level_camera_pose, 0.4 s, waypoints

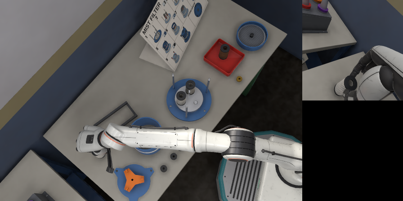R -358 1356 232, 0 100 0, -99 0 12, 18, tips 22 39 176, 22 96 177, 9 62 91, -14 58 81, -31 59 73. Camera 2308, -9 95 31, 100 9 0
R410839308500600500401500512018t500500500i500500500m500500500r500500500l500500500

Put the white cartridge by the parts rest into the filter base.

R412823309500600500401500512004t502521494i502480494m500503498r499503498l501500500
